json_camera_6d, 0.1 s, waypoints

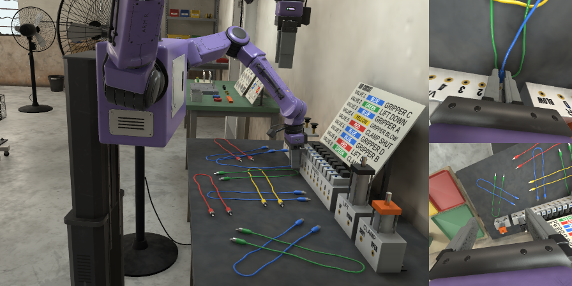R 154 -185 891, -5 95 30, 8 -30 95, 94. L 295 77 1475, 8 95 30, -8 -30 95, 12. Base. Camera 541, 5 -95 -30
{"right": {"position": [0.154, -0.185, 0.891], "rotation": [-0.996, -0.070, 0.059, 0.077, -0.295, 0.952], "gripper": 0.094}, "left": {"position": [0.295, 0.077, 1.475], "rotation": [-0.994, 0.099, -0.048, -0.075, -0.296, 0.952], "gripper": 0.012}, "base": [0.000, 0.000, 0.000]}

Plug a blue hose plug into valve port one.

{"right": {"position": [0.154, -0.185, 0.892], "rotation": [-0.996, -0.070, 0.059, 0.077, -0.296, 0.952], "gripper": 0.094}, "left": {"position": [0.301, 0.077, 1.476], "rotation": [-0.994, 0.101, -0.050, -0.078, -0.298, 0.952], "gripper": 0.000}, "base": [0.000, 0.000, 0.000]}
